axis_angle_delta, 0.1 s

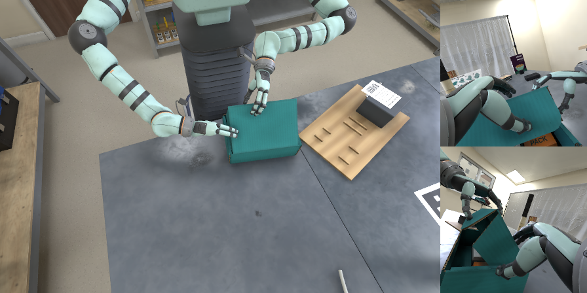R 553 -71 864, -3 74 -67, 62 55 57, 57, tips 13 5 104, 17 75 106, 3 74 105. L 510 11 916, 38 -52 -77, -91 -7 -40, 60, tips 12 -2 104, 18 -75 105, 4 -76 105. Base. Camera 928 -170 1483, -47 9 -88, 22 97 -2

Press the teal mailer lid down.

right position: -0.3 0.1 -0.3; rotation: -0.65 0.44 0.62 0.2; gripper: 5.6; thumb: 0.0 0.0 0.0; index: 0.1 -0.3 0.0; middle: 0.0 -0.1 0.0
left position: 0.2 -0.1 -0.9; rotation: -0.12 -0.99 0.01 2.1; gripper: 5.7; thumb: -0.1 -0.4 0.0; index: 0.0 0.1 0.0; middle: 0.0 0.0 0.0
base: 0.0 0.0 0.0
